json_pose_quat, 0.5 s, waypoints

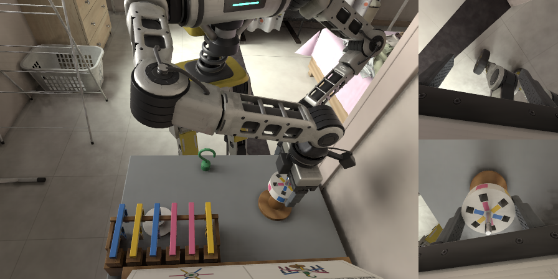R 459 -35 899, 0 0 -100, 93 -38 0, 77. L 219 250 642, 0 0 -100, 26 -97 0, 110. Base. Camera 642 -372 1405, -57 34 -74, 43 90 7
{"right": {"position": [0.459, -0.035, 0.899], "rotation": [0.003, -0.830, -0.558, 0.001], "gripper": 0.077}, "left": {"position": [0.219, 0.250, 0.642], "rotation": [0.001, 0.991, 0.130, 0.000], "gripper": 0.110}, "base": [0.000, 0.000, 0.000]}

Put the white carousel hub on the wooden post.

{"right": {"position": [0.459, -0.034, 0.896], "gripper": 0.067}}
